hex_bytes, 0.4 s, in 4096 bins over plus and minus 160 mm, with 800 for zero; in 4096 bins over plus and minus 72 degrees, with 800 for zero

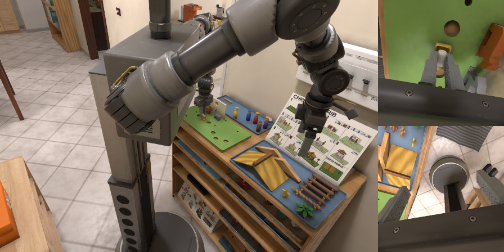R 363 452 556, 0 100 0, -34 0 -94, 110. L 114 799 1214, 0 100 0, 79 1 61, 13. Base. Camera 862, 2 59 80, 100 -4 0

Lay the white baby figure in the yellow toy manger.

8008008008008008000007E980F872800800800E74800800800
